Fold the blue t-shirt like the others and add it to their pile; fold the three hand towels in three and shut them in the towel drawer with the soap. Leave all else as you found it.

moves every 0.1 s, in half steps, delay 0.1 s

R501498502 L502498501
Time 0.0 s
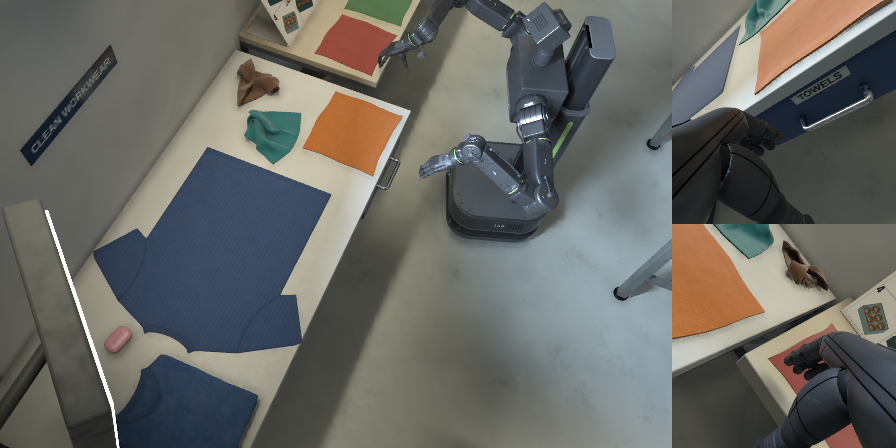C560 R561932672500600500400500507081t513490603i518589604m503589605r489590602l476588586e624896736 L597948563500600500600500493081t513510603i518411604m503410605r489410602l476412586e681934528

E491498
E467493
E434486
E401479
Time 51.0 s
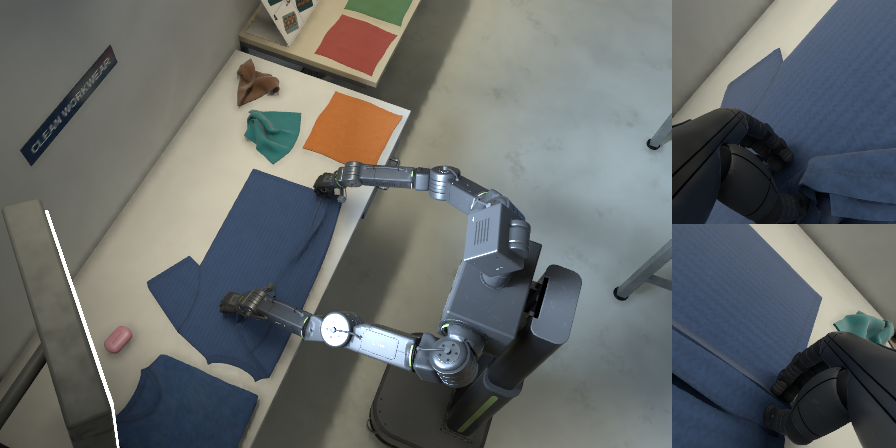C560 R499954539500600500407500538012t513527603i517550604m503553605r489548603l477550591e592893515 L433954433500600499588500453030t512482604i518439605m503439605r489439602l477437592e514879390

Rm500499500r500498499l500498500
Lt501499500
Rt500498501i500500501r500499500
Ri500501501r500501500l500501500
R506500497t499497501i500504501m500503500r500506501l500506501
R509502494t499496500i500507500m500506500r500511500l500509500 Lt500500501
R515504491t499496500l500509500
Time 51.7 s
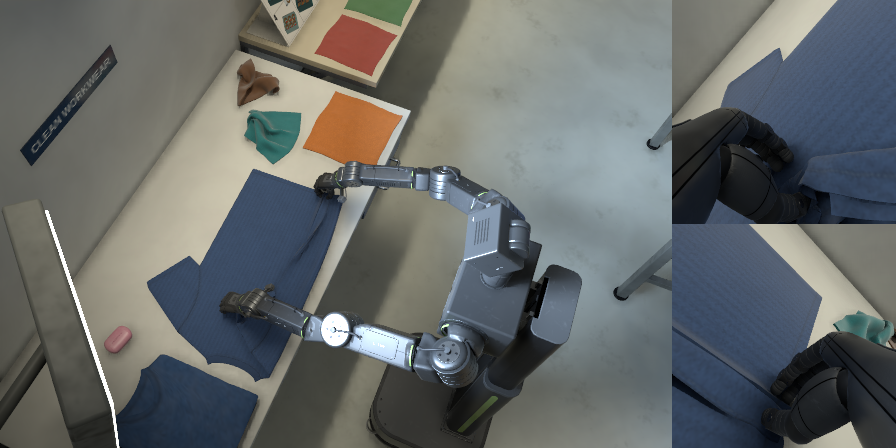C560 R499954539500600500407500538015t513525604i517552605m503553605r489549602l476551592e592893515 L433954433500600499588500453030t513482604i518439605m503439605r489439602l477437592e514879390

R521504490t500496500r500507500l501507500
R526502487t500496501r500503500
R530502486t500495501
R532502484l500501500
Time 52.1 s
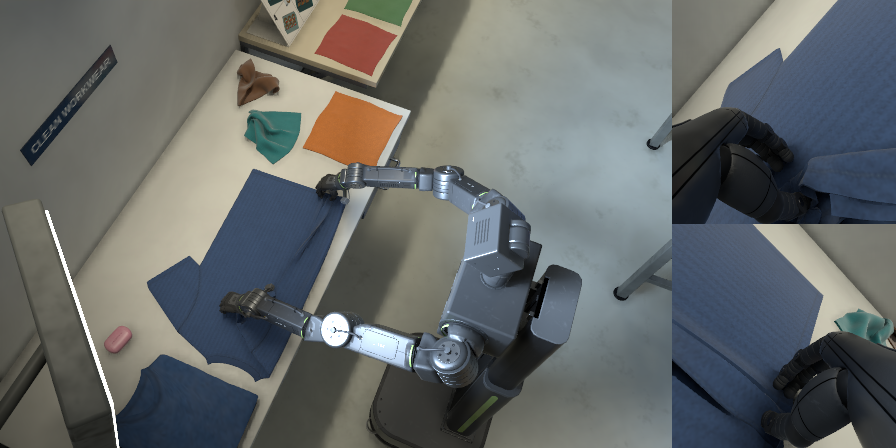C560 R502954537500600500407500538022t512523604i517557605m503557605r489558602l477559592e595894516 L433954433500600499588500453030t513482605i518439605m503439605r489439602l477437592e514879390

R530502486t500496501
R530502486498500500500t500495501 Lt500500499
R524502489 Lt500501499
R519502492
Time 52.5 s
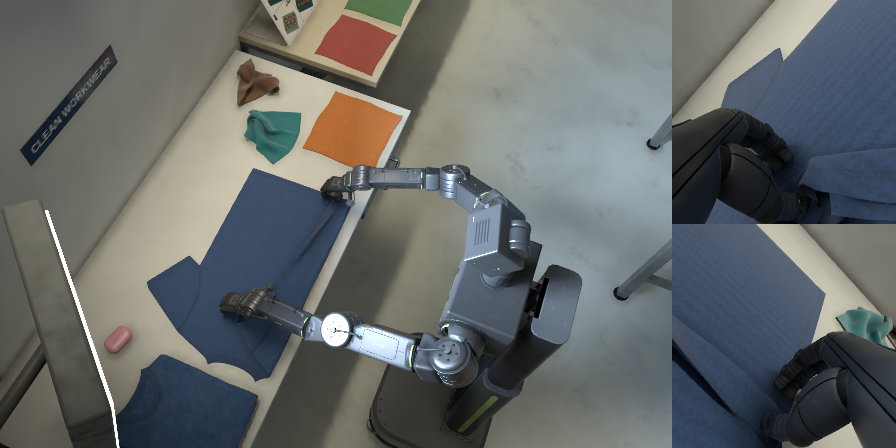C560 R506954535500600500407500538023t512522604i517557605m503557605r489558602l477560592e600894517 L433954433500600499588500453030t513481605i518439605m503439605r489439602l477437592e514879390

hold
hold
hold
hold
R502494498t501491500i500504500m500504500r500504500l500503500 L502488498502500500500t500501500i500499500m500499500r500499500l500499500e494510467
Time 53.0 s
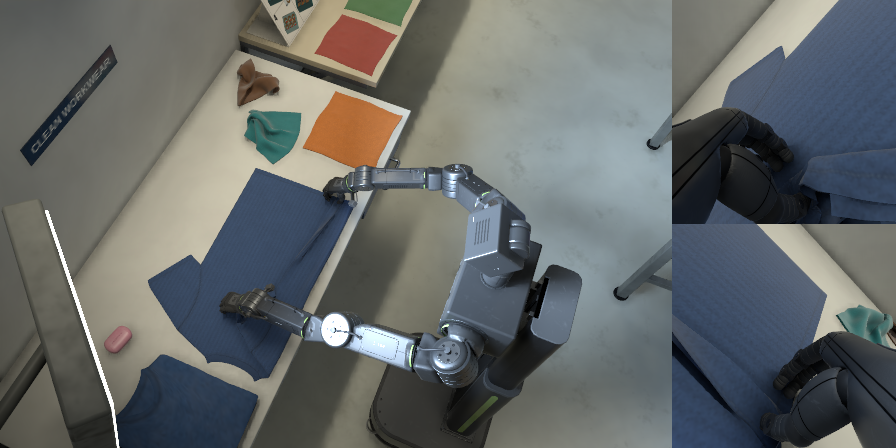C560 R507954535500600499407500538023t512522604i517557605m503557605r489558602l477560592e603894518 L433954433500600499588500453030t513482604i518439605m503439605r489439602l477437592e514879390

R502482498t501490500l500504500 L505476495t500502501e484522434
R504462497502500502500t500490500 L509460492e479522408
R504440497t500494500 L512442490t500500501
R502426489t500501500i500501500e506472521 L515430483502494500500t500499500
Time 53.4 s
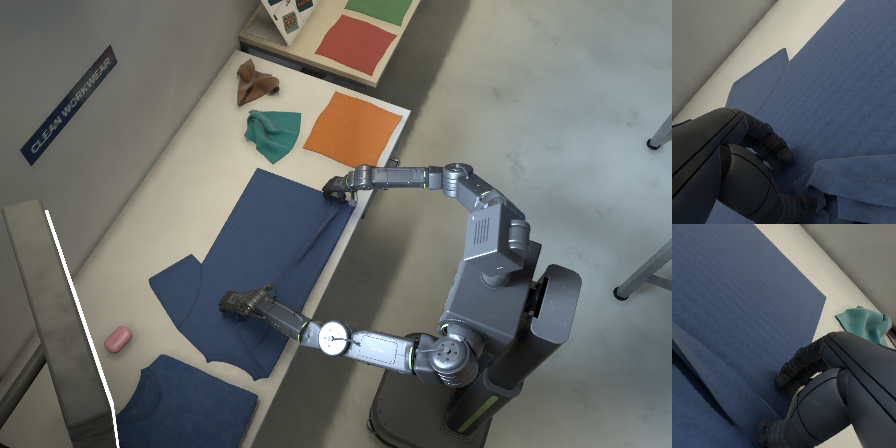C560 R507952535500600499407500538035t513513604i517561605m503561605r489562602l477563592e603894519 L433951433500600500588500453033t513484605i518438605m503438605r489438602l477436592e512882382

R499420482502500500500t500505500 L516422475502486500500
R492422467 L512422455502480500500
R487430450 L508424435500476500500
R482438436 L501434420500478500500
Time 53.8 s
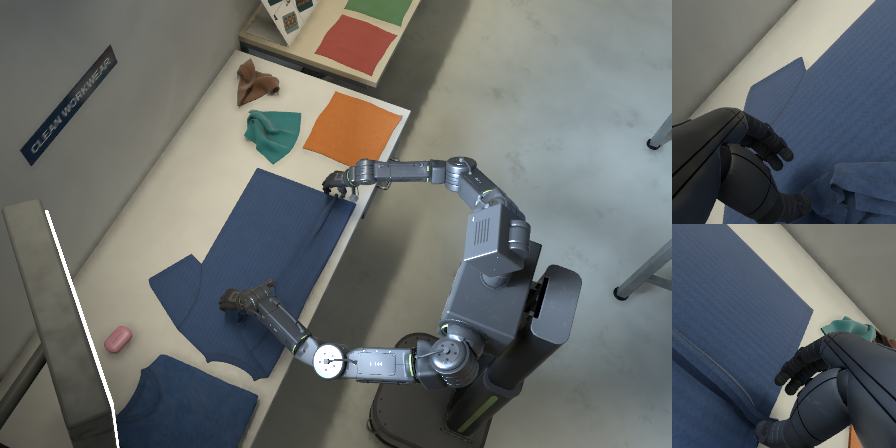C560 R507940533500600501408500538034t513515604i517562605m503561605r489562602l477564592e605890522 L435940430500600500591500458032t513483605i518438605m503438605r489438602l477436592e509882368

R482450428 L498444415500480500500
R486464435 L496462425502484498500
R489476451 L497476442500488498500
R494486469 L500488465
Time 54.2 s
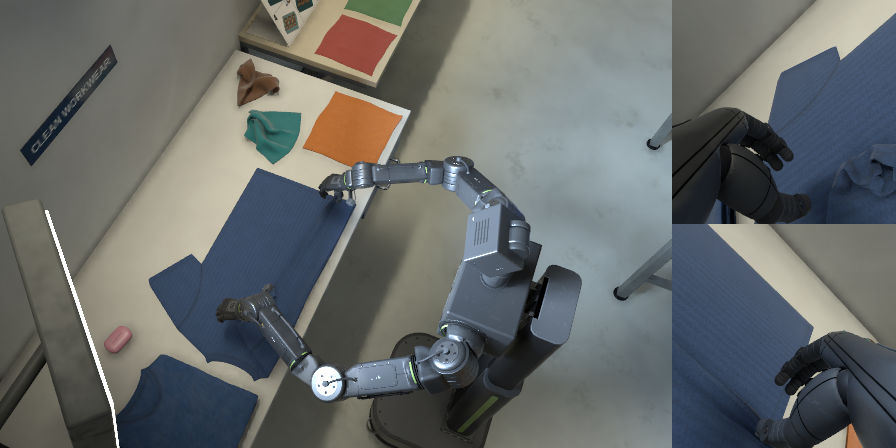C560 R504932523500600501408500538033t513516604i517562605m503561605r489562602l477564592e602889521 L435931418500600501595500469032t513483605i518438605m503438605r489438602l477436592e508880354

hold
hold
L501498496
hold
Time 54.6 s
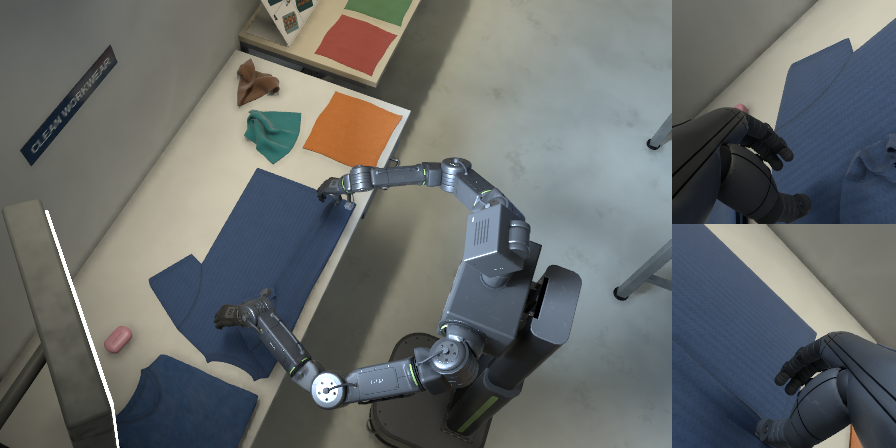C560 R503930519500600501408500538033t513516604i517562605m503561605r489562602l477564592e600890521 L434930414500600500596500471032t513483605i518438605m503438605r489438602l477436592e509880351

hold
hold
B504499500
B512498500
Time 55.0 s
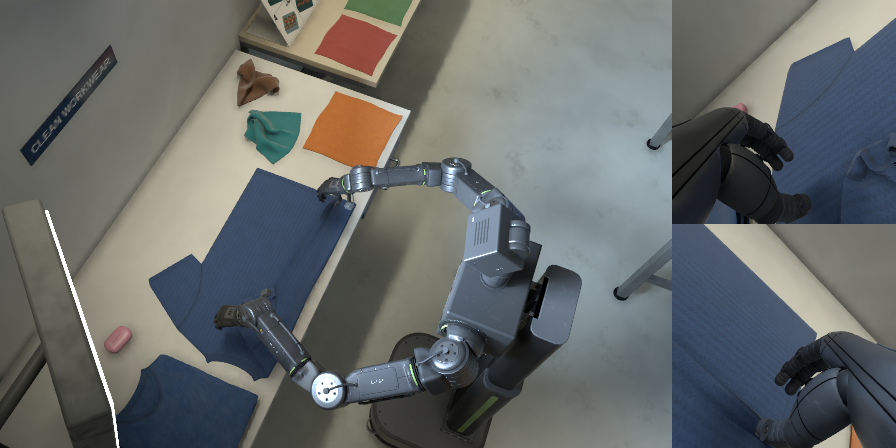C560 R503930519500600501407500538033t513516604i517562605m503561605r489562602l477564592e600890521 L434930413501600500596500472032t513483605i518438605m503438605r489438602l477436592e509880351

B520497500
L496504503500500500500 B528495500
B535494500
B542493500
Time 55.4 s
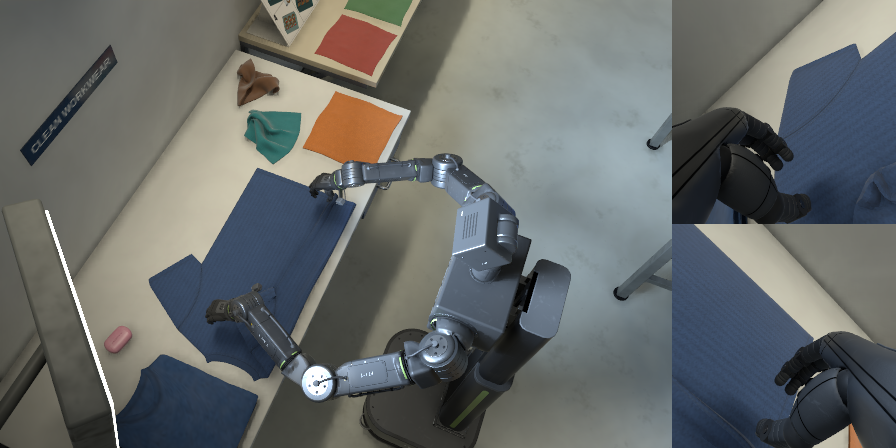C560 R495930524500600501407500538033t513516604i517562605m503561605r489562602l477564592e593890525 L426930418500600500596500472032t513483605i518438605m503438605r489438602l477436592e502880356

B547492499
L502498500 B550491499
B552491500
B554490500
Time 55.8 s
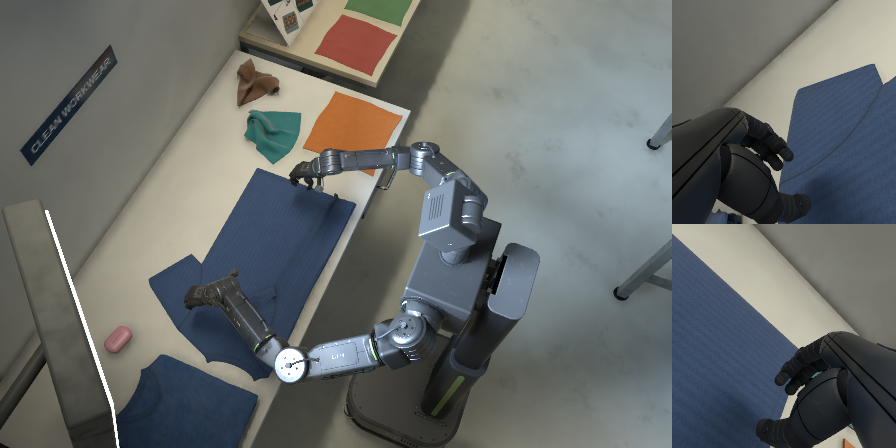C560 R478930535500600501408500538033t513516604i517562605m503561605r489562602l477564592e577890535 L408930430500600500596500471032t513483605i518438605m503438605r489438602l477436592e485880366

B554490500
B552491500
B549492499
B545492499
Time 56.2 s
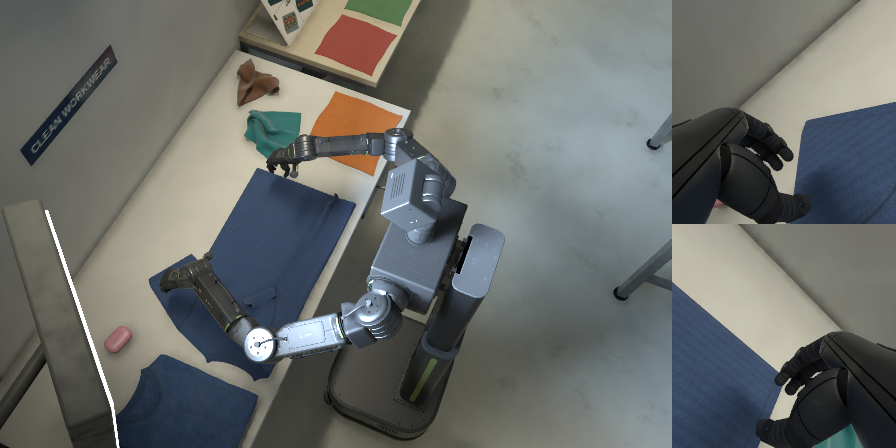C560 R458931548500600501408500538033t513516604i517562605m503561605r489562602l477564592e557890548 L389930443500600500596500471032t513483605i518438605m503438605r489438602l477436592e465880379

B539493500
B532494500
B525496500
B518497500
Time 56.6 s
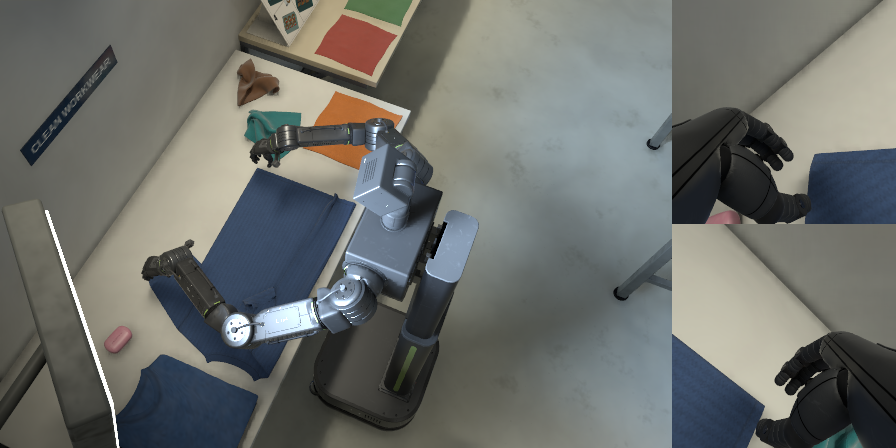C560 R444931557500600501408500538033t513516604i517562605m503561605r489562602l477564592e543890557 L375930452500600500596500471032t513483605i518438605m503438605r489438602l477436592e451880388

B509499500
hold
hold
hold
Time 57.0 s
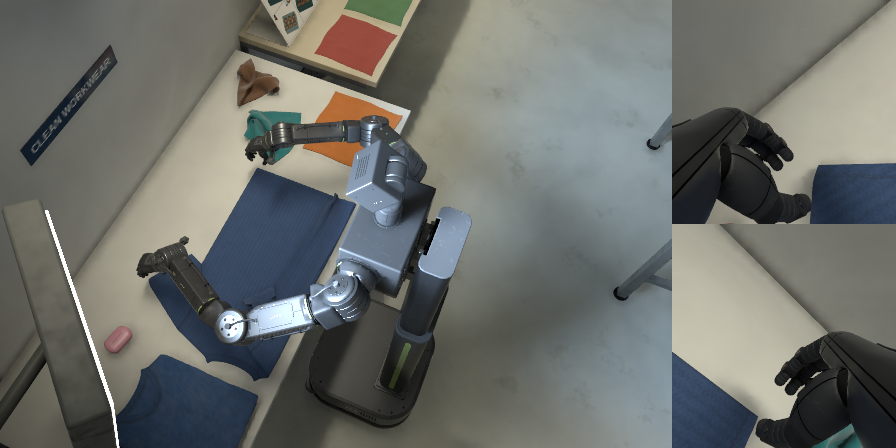C560 R442930558500600501408500538033t513516604i517562605m503561605r489562602l477564592e539890560 L372930453500600500596500471032t513483605i518438605m503438605r489438602l477436592e446880390

hold
hold
hold
hold
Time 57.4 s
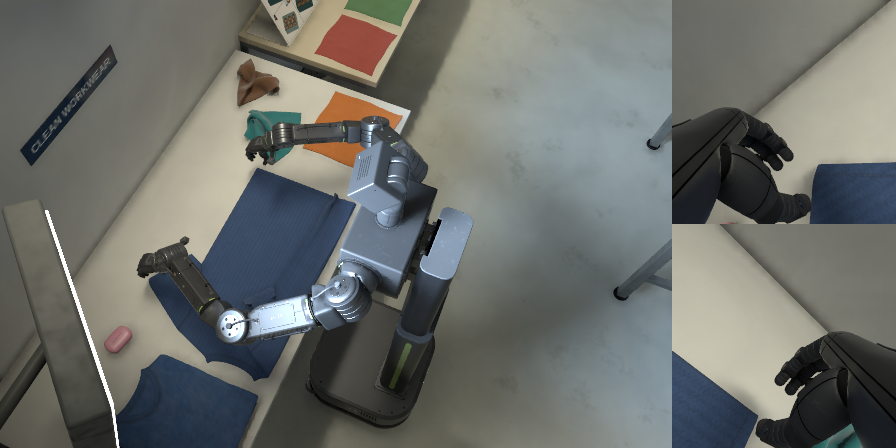C560 R442931558500600501408500538033t513516604i517562605m503561605r489562602l477564592e539890559 L372930453500600500596500471032t513483605i518438605m503438605r489438602l477436592e446880391

hold
hold
hold
hold
R502500500 L502500500
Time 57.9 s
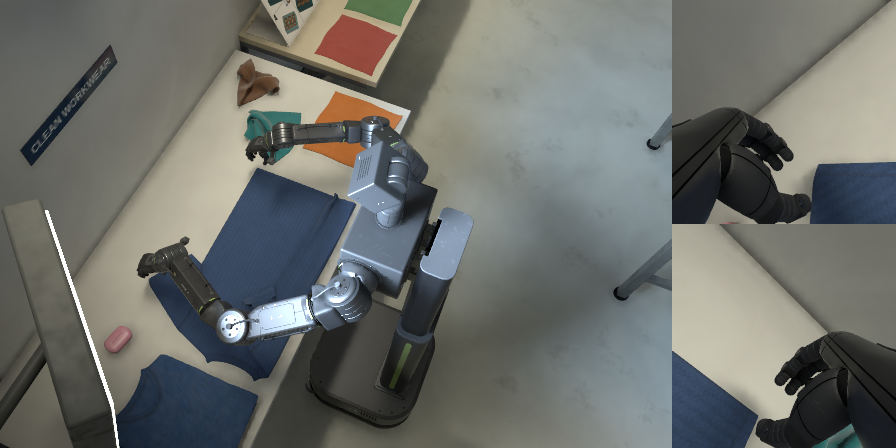C560 R442930558500600501408500538033t513516604i517562605m503561605r489562602l477564592e539890559 L372930453500600500596500471032t513483605i518438605m503438605r489438602l477436592e446880391

R502510500e496512499 L502510498e499512504
R502528500e496530499 L504526497e499530504
R502544498e496546499 L502544498e499546504
R502552498e496556499 L502552500e499554504
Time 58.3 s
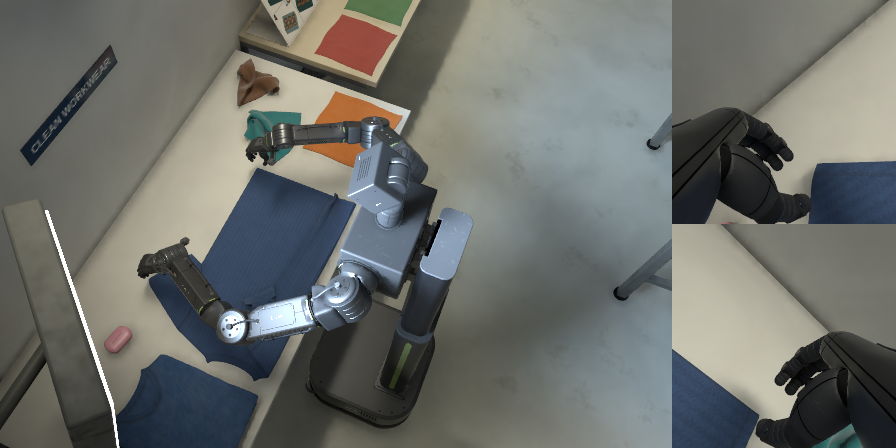C560 R442932558500600501408500538033t513516604i517562605m503561605r489562602l477564592e539891559 L372931453500600500596500471032t513483605i518438605m503438605r489438602l477436592e446882391

R502546498e496550499 L502548500e499550504
R502530500e498536498 L502532500e499534504
R502514500
hold
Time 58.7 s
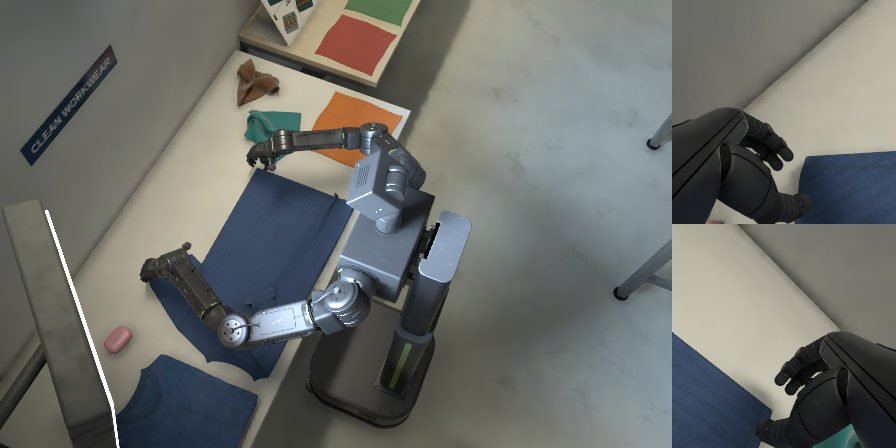C560 R442940558500600501408500538033t513516604i517562605m503561605r489562602l477564592e539899560 L372939453500600500596500471032t513483605i518438605m503438605r489438602l477436592e446889391

hold
hold
R502504500 L498502500
R501508504 L494508503500498500500
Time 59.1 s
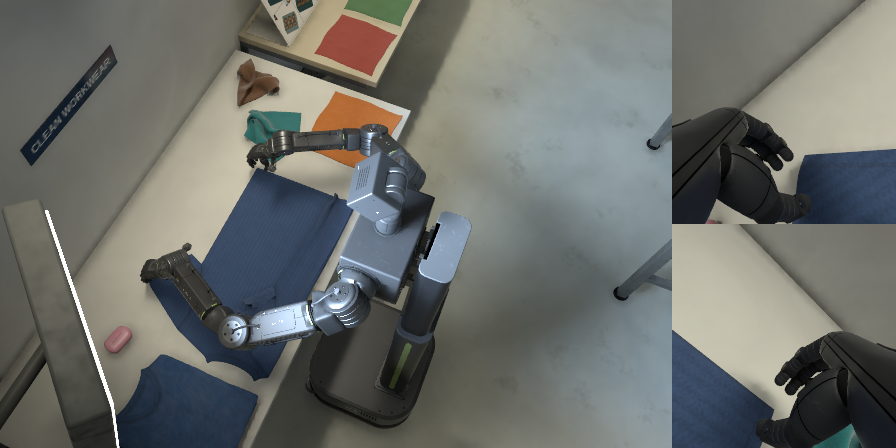C560 R442940558500600501408500538033t513516604i517562605m503561605r489562602l477564592e539900559 L372940453500600500596500471032t513483605i518438605m503438605r489438602l477436592e446890391

R501518506 L489516508
R502528510 L486528511500496500500
R502538510 L482540512500494500500
R502546510 L480548510500492500500
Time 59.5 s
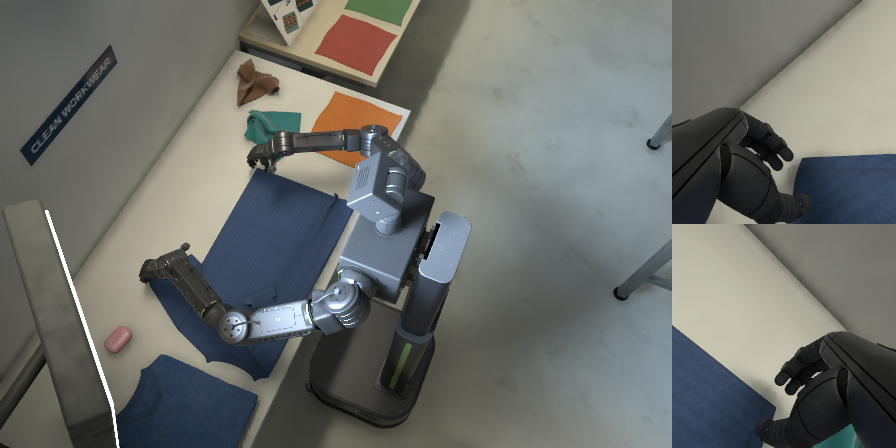C560 R442943559500600501408500538033t513516604i517562605m503561605r489562602l477564592e539901559 L370943454501600500596499473032t513483605i518438605m503438605r489438602l477436592e446890394

R501546506 L483550507
R503542504500498500500 L489546504500494502500
R502534502 L494536501
R502524498 L500526500
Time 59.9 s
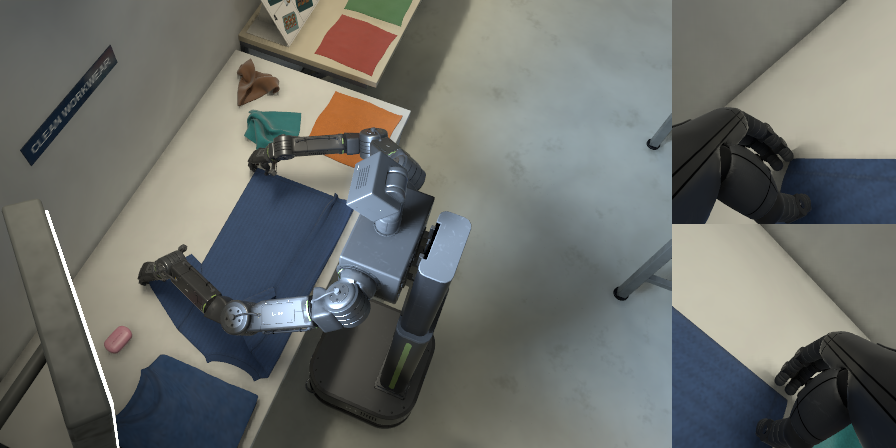C560 R442951560500600500407500538033t513516604i517562605m503561605r489562602l477564592e539903558 L367951456501600500597499476032t513483605i518438605m503438605r489438602l477436592e447892401

R502514498500500500500 L502514500
hold
hold
hold
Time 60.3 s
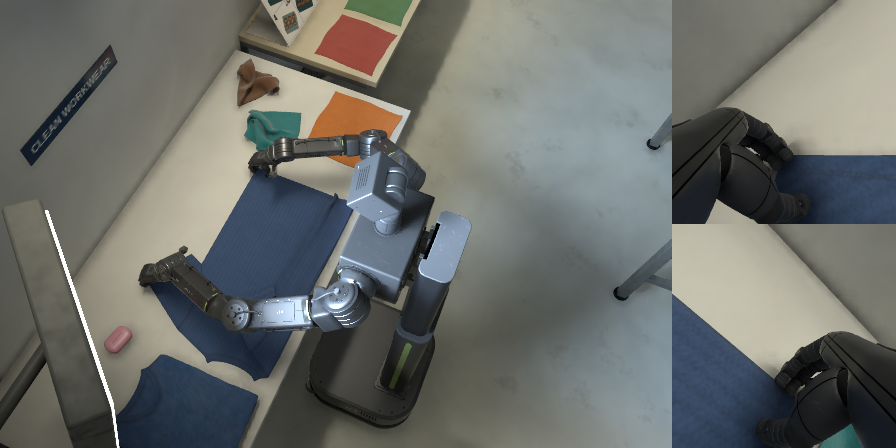C560 R442953560500600500407500538033t513516604i517562605m503561605r489562602l477564592e539904557 L367953456500600500597500477032t513483605i518438605m503438605r489438602l477436592e447893403

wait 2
R502502498 L502502498
R502504498 L502504498
R502506498 L502506500
R502506500 L504506499
R502506500 L504506499
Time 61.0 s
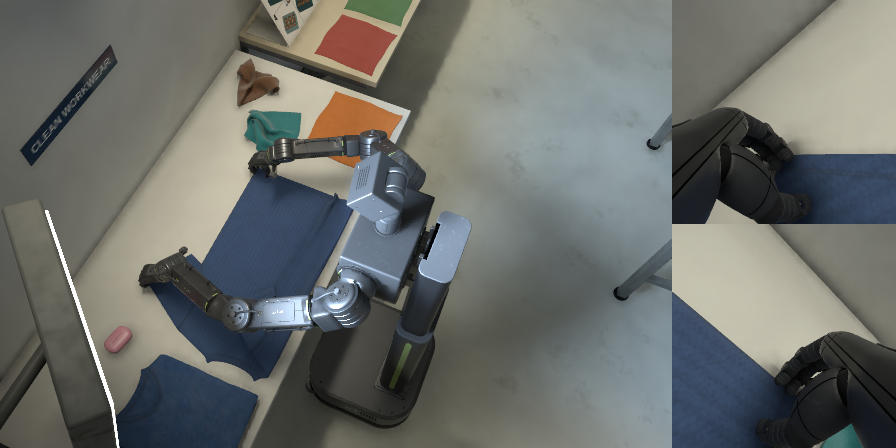C560 R442954560500600500407500538033t513516604i517562605m503561605r489562602l477564592e539904557 L367954456500600501597500477032t513483605i518438605m503438605r489438602l477436592e447893404

R502506500 L504506497
R502506498t499501500
Li500501500
R502506500
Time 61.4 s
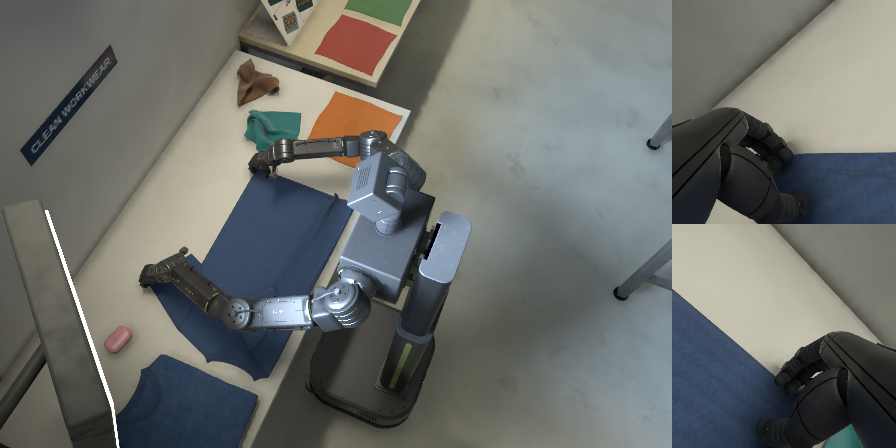C560 R442955560500600500407500538033t513516604i517562605m503561605r489562602l477564592e539904556 L367955456500600501597500477032t512482605i518438605m503438605r489438602l477436592e448893404

Lt500501500
Rt500501500
Rm501501500
hold
Lt500502500
Rt500505500i500495500m500496500r500495500l500496500 Lt500495500i500505500m500505500r500505500l500505500
hold
R502504500i500495500m499495500r500495500 Li500505500m500505500r500505500l500505500
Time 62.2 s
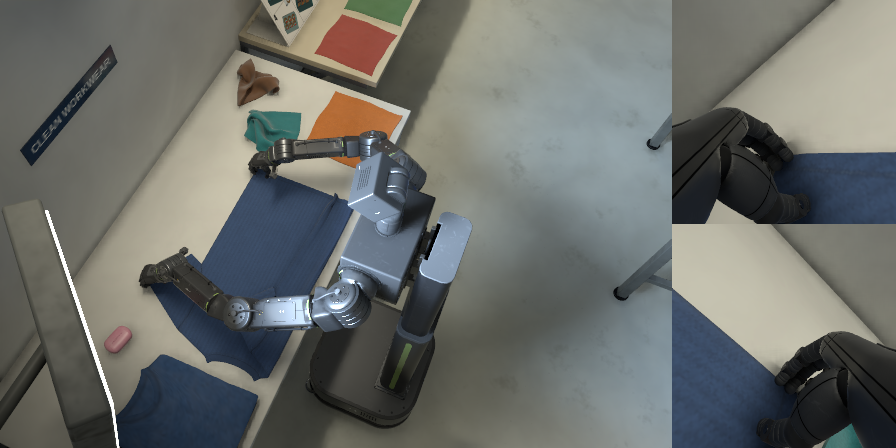C560 R442955560500600500407500538032t513517604i517561605m504561605r489561602l477563592e539904556 L367955456500600501597500477031t512482604i518439605m503439605r489439602l477437592e448893405

Rt500505500i500496500m500496500r500497500l500496500 Lt500499500i500501500m500501500r500505500l500505500
Rm500497500 Lt501491498i500505499m500502499r500505500l500505500
Rm500499500r500497500l500495500 Lt502483495i500509498m500504499
Rt501511497i500494498m500497499r500494500l500494500 Lt502479493i500511497m500505498
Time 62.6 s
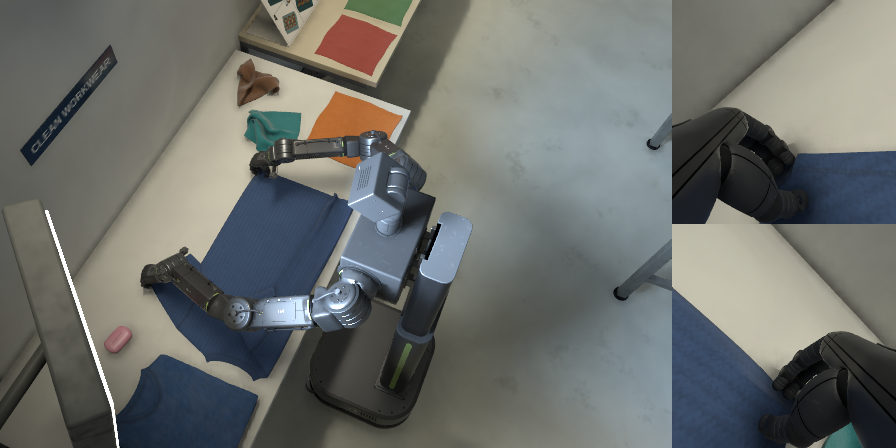C560 R442955560500600500407500538023t513520605i517555605m504556605r489556602l477558592e539904556 L367955456500600501597500477022t513478604i518443605m503444605r489446602l476444592e448893405

Rt502519494i500490497m500495498l500494500 Lm500505499r500502500l500502500
Rt502520493i500490497m500495498 Lt500493498i500504499r500503500l500503500
Rr500498500 Lt500500501i500501500
Rt500505499i500496499m500498500r500498500l500499500 Lt500504502i500500501m500500501r500502500l500503500
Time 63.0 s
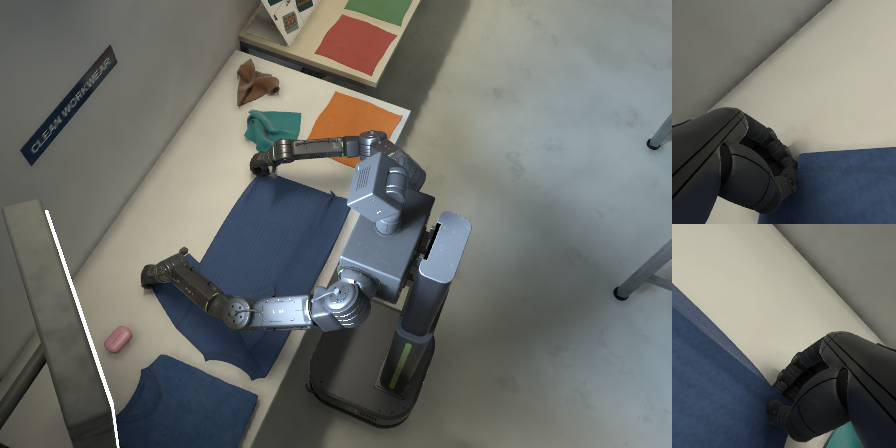C560 R442955560500600500407500538003t514534601i517548603m504551603r489550602l477551592e539905556 L367955456500600501597500477000t514460599i518452603m503449603r489449602l476447592e448894405

Rt500502500i500497500m500499501r500498500l500498500 Lt500505502m500500501r500503500l500503500
Rt501508497i499494498m500497500r500498500 L502502498t500498500i500503500m500502500
R502504498t501510496i499492497m500496499r500497500l500497500 L502504498t501491496i499506498m500504499
Rt501511496m500496499 Lt501490496r500501500
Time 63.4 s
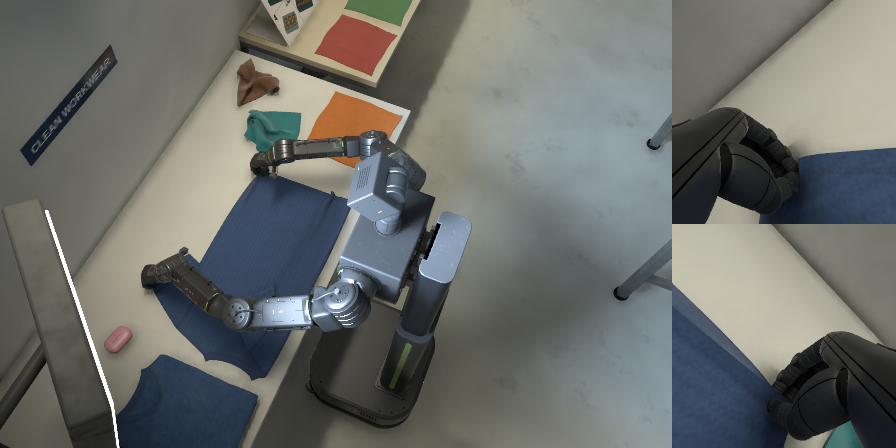C560 R442955560500600500407500538002t514535601i517548604m503550604r489548602l477549592e539904556 L367955456500600501597500477000t514464601i518453603m503450604r489452602l476451592e448893405

Lt501491496i500506498m500503499r500501500l500501500
Ri500491498r500499500
Rm500496499r500499500l500499500 Lm500502500r500502500l500502500
R500504500t501511495i500490497 Lt502492497
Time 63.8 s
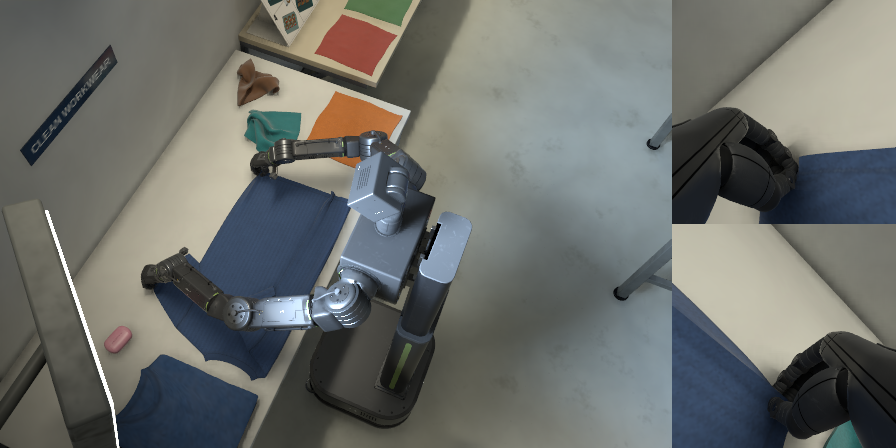C560 R442955560500600500407500538001t514535602i517548604m503549604r489546602l477547592e539905556 L367955456500600501597500477000t513460600i518454603m503454603r489454602l476452592e448893405

Rt501513495m500496499r500498500l500498500 Li499507498
Lr500501500
Rt501512496 L502506500t501494498i499506499r500501500l501501500
Rt501511496i500491497r500498500l501499500 Lt501496498i499505498
Rt500509497i500492498 Lt501498499i500504499r500501500l500502500
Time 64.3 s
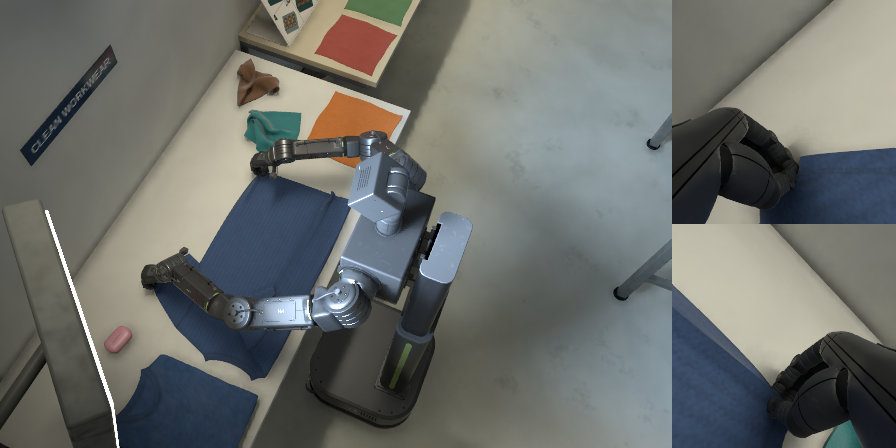C560 R442955560500600500407500538000t514535602i517548605m503548604r489544603l476545592e539905556 L367955456500600501597500477000t513460601i517454604m503455603r489456602l477454592e448893405

Rt500507497m501497499 Lt501500501i500502500m500499501r500501500
Rt500506498i499494498l500499500 L504506497t501501501i500501500
Rt500504499i499495498m500498500 L504506497t501502501
Rt499502500i500496499m500499500 Li500500501r500501500
Rt499501500i500497499 Lt500503501i500499501m500499501
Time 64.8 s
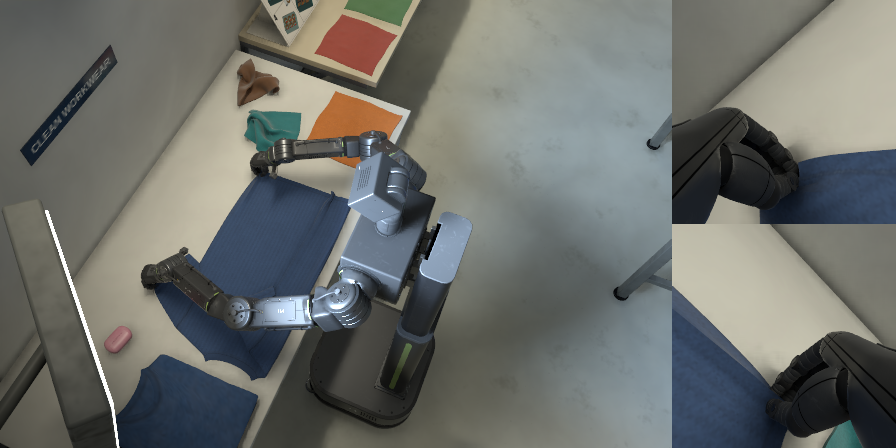C560 R442955560500600500407500538001t514534603i517547605m504547604r489543603l477544592e539905556 L367955456500600501597500477000t513463602i517455604m503454604r489457602l477455592e448893405

Rt499502500 Lt500502501
Rt500508497i500494498m500497499r500499499 Lt501495499i500502499m500501500
Rt501515494i499490496m500496498 L502506498t502487495i500506498m500503499l500501500
Rt501516493i499489496m500495498l500499500 L502504498t502484493i500508497m500504498r500501500
R502504500t501516493
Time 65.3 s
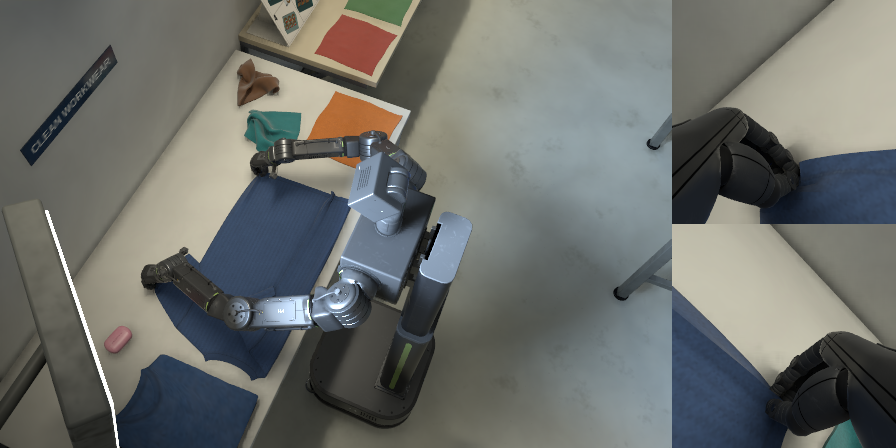C560 R442955560500600500407500538000t514534603i517547605m504546605r489542602l477544592e539905556 L367955456500600501597500477000t512461602i518456604m503455604r489457602l476456592e448893405

R502504500 Lm501503499
Rt501517493i500488495r500499500 Ll500501500
Rm500495498 Lt501507503i499498501m500498501r500501500l500502500
R500500500500500500500 L502500500t501503503i499502501m500503501r500504500l500504500
Rl500499500
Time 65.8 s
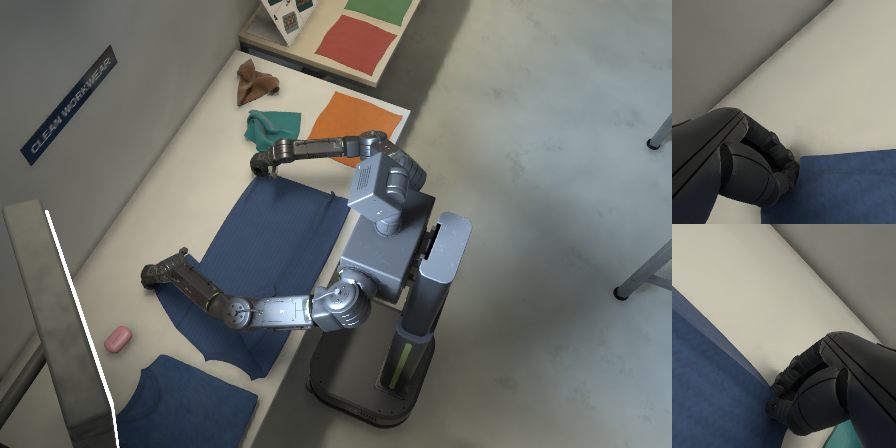C560 R442955560500600500407500538000t514534603i518547605m503546605r489541602l477543592e539904556 L367955456500600501597500477000t512461602i518456604m504456604r489458602l476457592e448893405

Lt501498501i500503500m500504501
Lt501495500i500505499m500505500
Rm501495498 L502502498t501494498i500503499m500502499
Lt502485494i499508497m500504497
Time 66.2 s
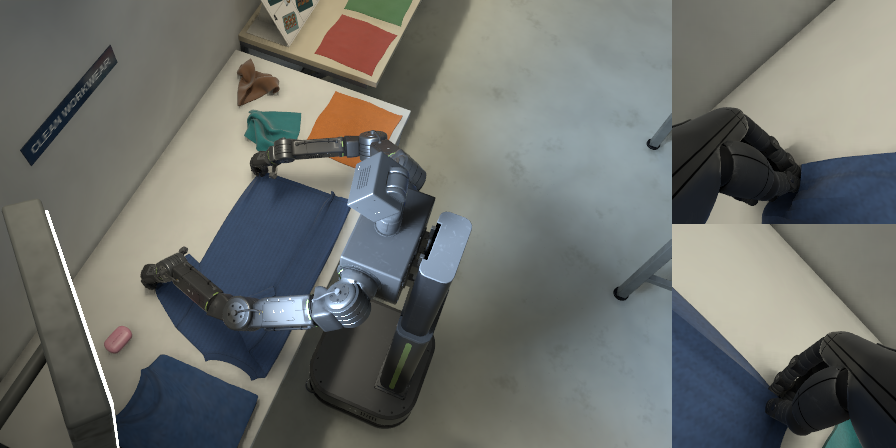C560 R441955560500600500407500538000t514534603i519547605m503546605r489541602l477542592e539904556 L367954456500600501597500477000t512464605i518457606m503458606r489462602l476460592e448893405

Lt503476490i498513494m501507496
Lt503476490i498514494
hold
Li495510495
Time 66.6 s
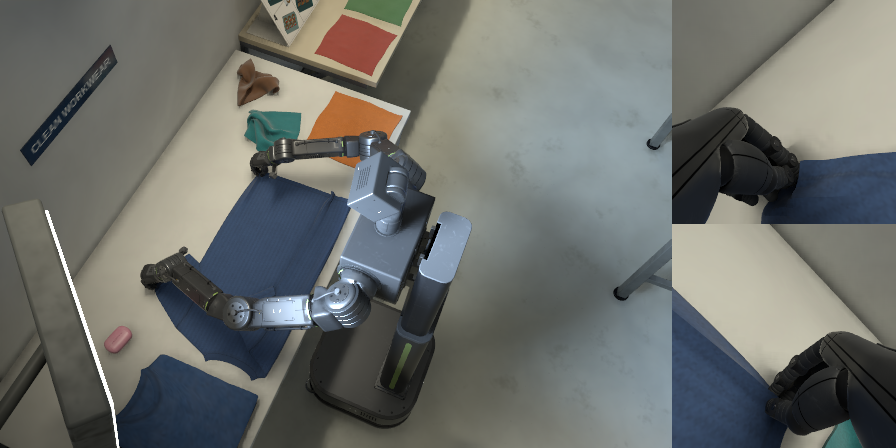C560 R441955560500600500407500538000t514534603i519547605m504546605r489541602l477542592e539904556 L367955456500600501597500477000t513458604i521461605m505458606r489462602l476460592e448893405

Lm499508496
L504498497
L504494497i495508496
L504486497i495508496
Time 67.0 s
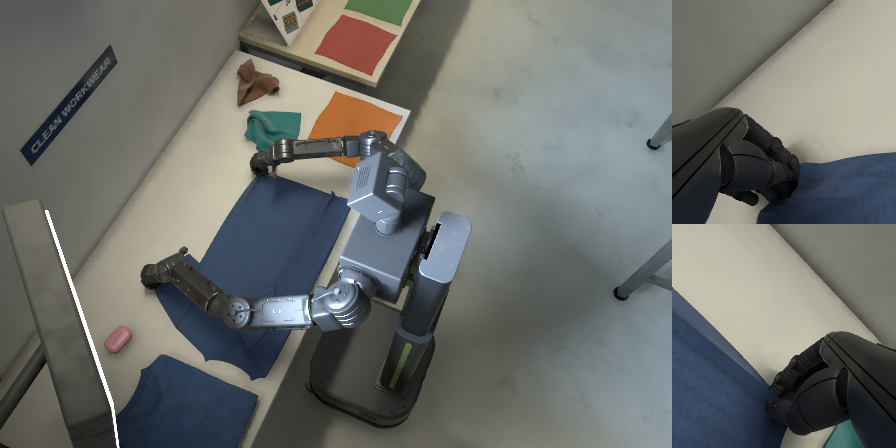C560 R441955560500600500407500538000t514534603i519547605m504546605r489541602l477542592e539904556 L367955456500600500597500477000t513454602i521463604m503462604r489462602l476460592e448893405

L504478497t503486493m501505498
L509476496501500504500
L515478495501500506500
L522484490501500506500i495509496
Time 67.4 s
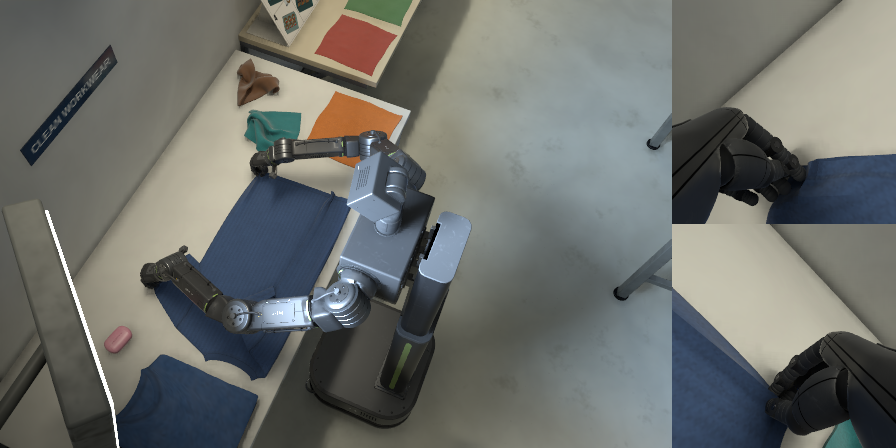C560 R441955560500600500407500538000t514534603i519547605m504546605r489541602l477542592e539904556 L367952456499600501597501477000t512451601i521462604m503464604r489462602l476460592e447893403

L526490489501500506500
L526494487501500506500
L522496490
L517496493t501512503i497498500m500493502r500496500l500496500
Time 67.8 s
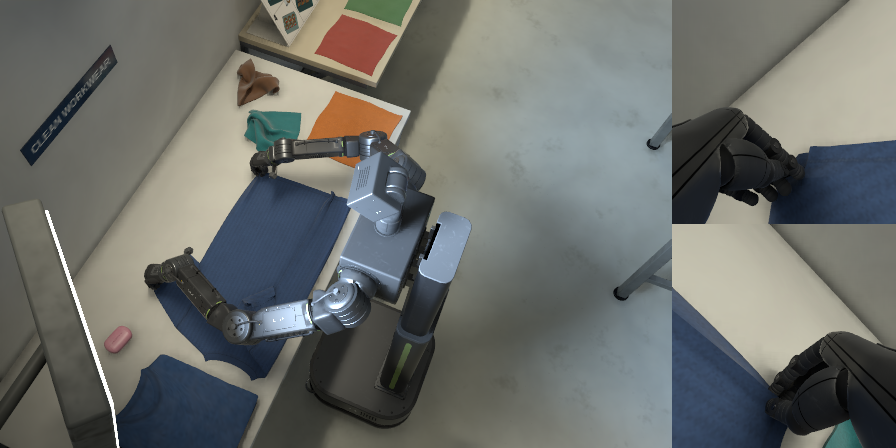C560 R441955560500600500407500538000t514534603i519547605m504546605r489541602l477542592e539904556 L371950454496600501597505477000t512451601i520460605m503465603r489462602l476460592e448895396

L509498494
Li498499500
hold
Lt502503501i499502499m499493504
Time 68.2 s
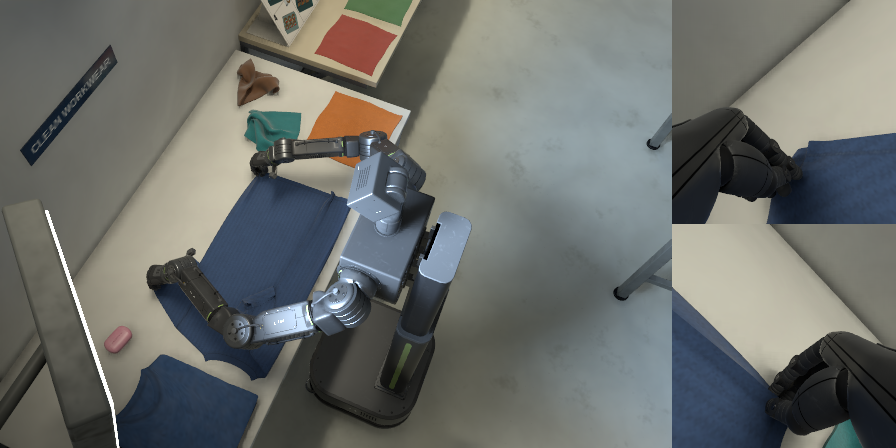C560 R441955560500600500407500538000t514534603i519547605m504546605r489541602l477542592e539904556 L372950453495600501597505477000t511455601i518459605m504467600r489458602l476457592e449895393

Lt502502501i499503499
Lt502501501
Lr500499500l500499500
Lt502510503i500494501m499487505r500492501l498493501
Lt501525504i501482502m498475506r500484501l499482501
Lt501534503i501474501m498471505r500477500l500479500
Li500479500m498469506
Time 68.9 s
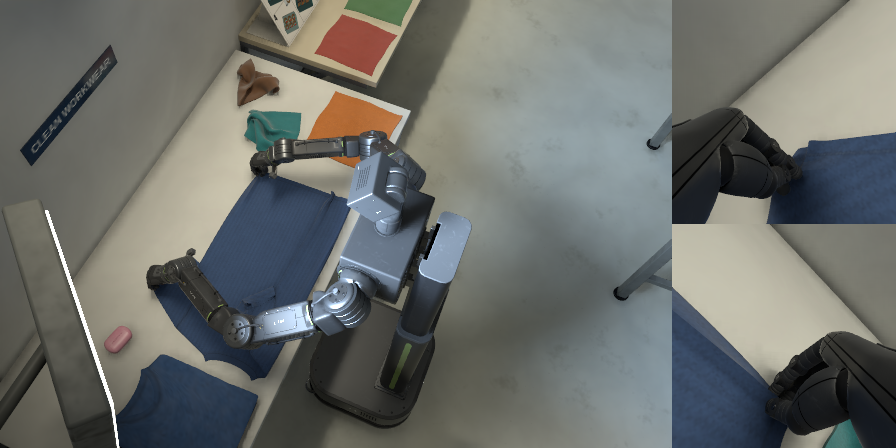C560 R441955560500600500407500538000t514534603i519547605m504546605r489541602l477542592e539904556 L372950453495600501597505477000t512454600i518458606m504465599r489451603l475449593e449895393

Lt500533505i499480500r500489499l501490499
Li499493499m501489501l501494499
hold
Li500498500
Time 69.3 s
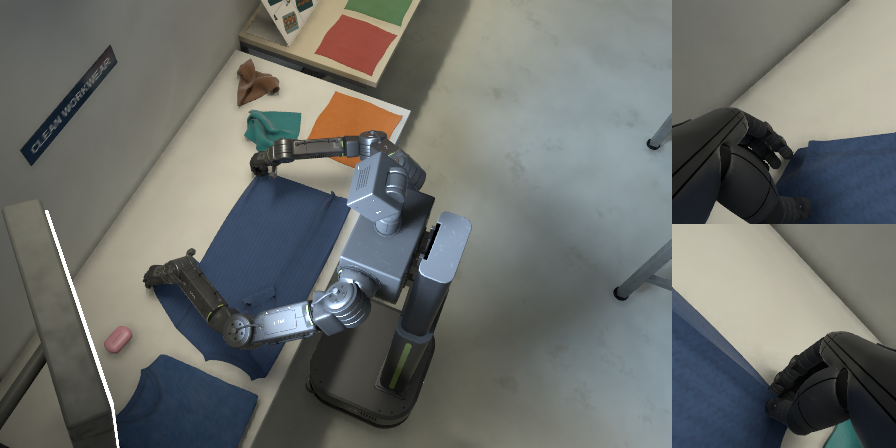C560 R441955560500600500407500538000t514534603i519547605m504546605r489541602l477542592e539904556 L372950453495600501597505477040t512487604i518435605m502434605r489433602l476432592e449895393

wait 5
L502500502
L503502504
L503508507500502498500
L504514509499502496500
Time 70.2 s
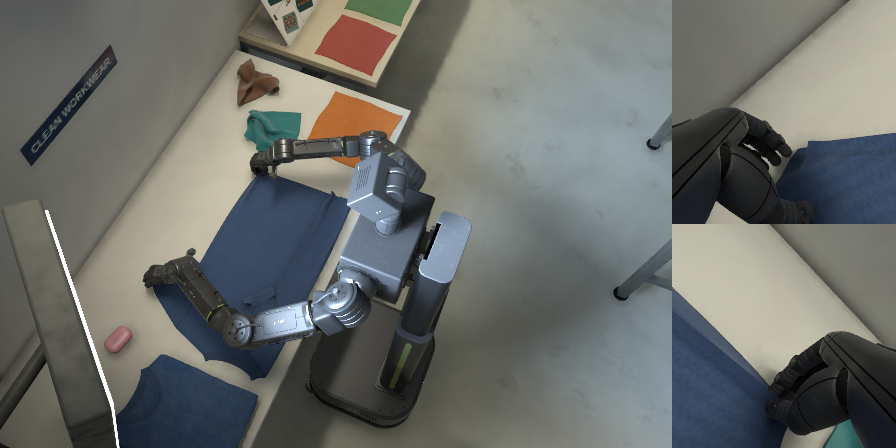C560 R441955560500600500407500538000t514534603i519547605m504546605r489541602l477542592e539904556 L372950453495600501597505477044t512489604i518433605m503433605r489432602l477430592e449895393

L504514509
L501512506
hold
L502502502
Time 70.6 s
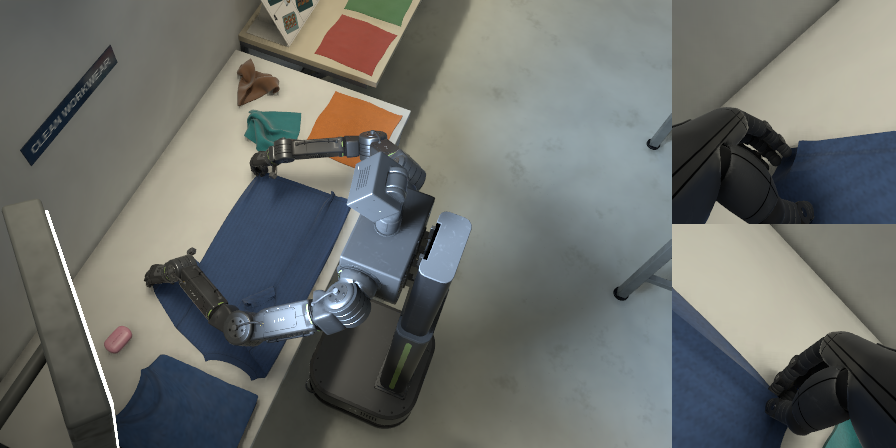C560 R441955560500600500407500538000t514534603i519547605m504546605r489541602l477542592e539904556 L372952455497600501597503476044t512489604i518433605m503433605r489432602l477430592e449896395

hold
hold
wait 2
L502502500
L502504500
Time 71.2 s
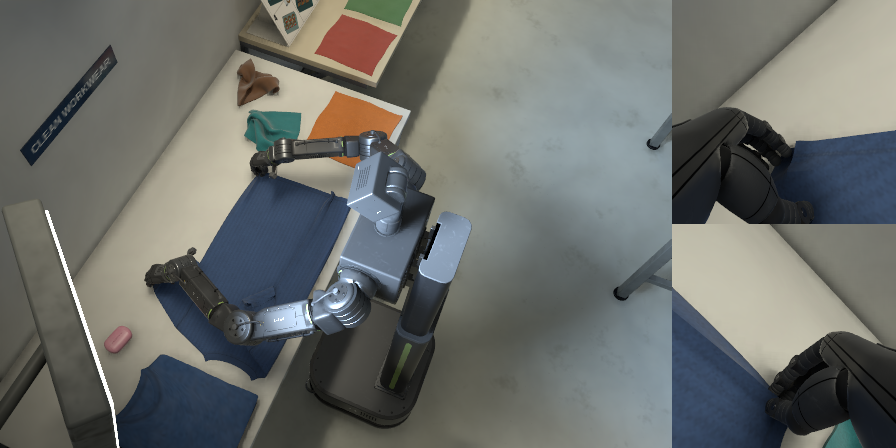C560 R441955560500600500407500538000t514534603i519547605m504546605r489541602l477542592e539904556 L372953455497600501597503476044t512489604i518433605m503433605r489432602l477430592e449896396

L502506500
L502506498
L502506498
L502506498
